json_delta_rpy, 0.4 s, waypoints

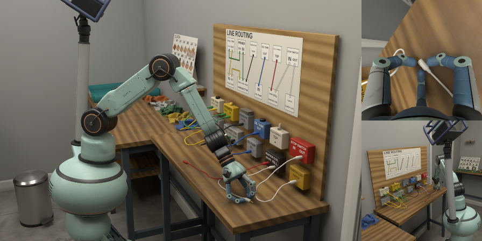R 430 -466 10, 24 -61 -75, -27 70 -66, 24, tips 0 -20 133, 19 9 132, -17 8 133. Base. Camera -231 -1573 714, 33 90 -29, 94 -35 -2

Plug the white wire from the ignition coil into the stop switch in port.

{"arm": {"position": {"x": 0.8, "y": 0.7, "z": -3.5}, "rotation": {"roll": 0.0, "pitch": 0.0, "yaw": 0.6}, "grip": 0.13, "thumb": {"thumb_x": 0.0, "thumb_y": 5.0, "thumb_z": 0.0}, "index": {"index_x": -5.2, "index_y": -0.9, "index_z": 0.7}, "middle": {"middle_x": 5.0, "middle_y": -0.9, "middle_z": -0.4}}}
